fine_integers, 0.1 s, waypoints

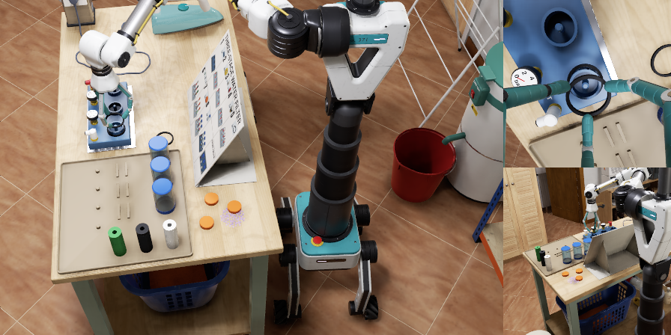R -52 -736 958, 1 0 -100, 72 69 0, 49, tips 0 -31 198, 27 16 199, -26 16 199. Base. Camera 1321 -378 2414, -62 4 -78, 5 100 1
-5159,-73568,95824,12366,28826,49,4889,0,-3103,19846,2699,1607,19882,-2574,1560,19865,0,0,0

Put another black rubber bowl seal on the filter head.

-13747,-74751,95370,14372,27980,-14,3400,0,-2214,19646,1704,910,19642,-1602,821,19581,-2,-42,-2
